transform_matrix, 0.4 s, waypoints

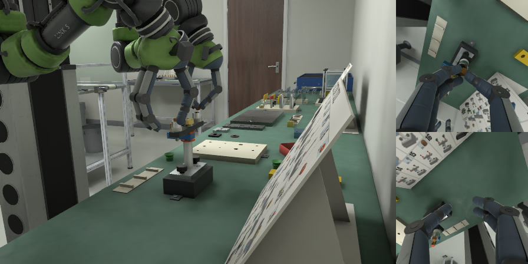R 442 -204 209, 0 0 -100, -50 -87 0, 40, tips 0 -29 145, 12 28 147, -12 28 147. L 398 37 203, -10 -21 -97, 91 38 -17, 2, tips 0 13 144, 12 -9 147, -12 -4 145. Base. Camera 711 -693 313, -39 89 -23, 92 39 -3
right matrix: 0.867 -0.497 -0.001 0.442 -0.497 -0.867 -0.003 -0.204 0.000 0.003 -1.000 0.209; gripper: 0.040; thumb: 0.000 -0.029 0.145; index: 0.012 0.028 0.147; middle: -0.012 0.028 0.147
left matrix: -0.408 0.908 -0.098 0.398 0.900 0.382 -0.210 0.037 -0.153 -0.174 -0.973 0.203; gripper: 0.002; thumb: 0.000 0.013 0.144; index: 0.012 -0.009 0.147; middle: -0.012 -0.004 0.145
base: 0.000 0.000 0.000

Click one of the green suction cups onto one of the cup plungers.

right matrix: 0.868 -0.497 -0.001 0.442 -0.497 -0.868 -0.003 -0.204 0.000 0.003 -1.000 0.209
left matrix: -0.419 0.900 -0.122 0.399 0.785 0.291 -0.547 0.042 -0.457 -0.325 -0.828 0.204; gripper: 0.000; thumb: 0.000 0.010 0.143; index: 0.012 -0.003 0.144; middle: -0.012 -0.004 0.144
